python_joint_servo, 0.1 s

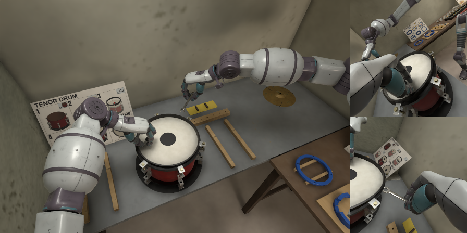R joints 101 68 -82 106 70 -46 25, 766 -330 231, 11 8 -99, 94 32 13, 4, tips 21 46 153, 30 71 155, 6 70 154. L joints 96 26 -71 73 117 -84 -76, 733 -16 206, -8 -15 -99, 50 85 -17, 7, tips 21 -44 154, 30 -71 155, 6 -72 154. Torso joints 479. Base. Camera 323 218 877, 47 -47 -75, -71 -70 0
right.servo_j([1.769, 1.189, -1.427, 1.842, 1.217, -0.810, 0.441])
right.gripper.move(0.004)
right.move_thumb(0.021, 0.046, 0.153)
right.move_index(0.030, 0.071, 0.155)
right.move_middle(0.006, 0.070, 0.154)
left.servo_j([1.677, 0.446, -1.238, 1.280, 2.046, -1.470, -1.329])
left.gripper.move(0.007)
left.move_thumb(0.021, -0.044, 0.154)
left.move_index(0.030, -0.071, 0.155)
left.move_middle(0.006, -0.072, 0.154)
torso.move(0.479)
base.move(0.000, 0.000, 0.000)

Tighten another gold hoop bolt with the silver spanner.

right.servo_j([1.802, 1.074, -1.436, 1.692, 1.394, -0.791, 0.185])
right.gripper.move(0.000)
right.move_thumb(0.022, 0.054, 0.151)
right.move_index(0.029, 0.065, 0.153)
right.move_middle(0.006, 0.066, 0.152)
left.servo_j([1.673, 0.446, -1.238, 1.278, 2.047, -1.468, -1.331])
left.gripper.move(0.012)
left.move_thumb(0.021, -0.039, 0.154)
torso.move(0.478)
